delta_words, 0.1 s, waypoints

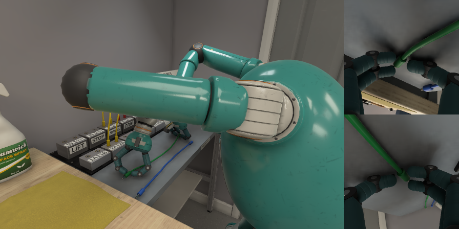R 51 407 856, 12 86 49, -74 -25 62, 15, tips 0 -16 129, 12 16 131, -12 16 131. L -134 407 539, -27 87 -42, 96 25 -11, 15, tips 0 16 128, 12 -16 131, -12 -16 130. Base. Camera 1262, 1 33 94, 100 -3 0

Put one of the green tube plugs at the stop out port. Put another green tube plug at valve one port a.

R down 3 away 1 tipaway 0 close 4t500503501i500495500m500495500 L left 1 down 2 ccw 1 close 5t500496502i500505500m500504501 B500500500
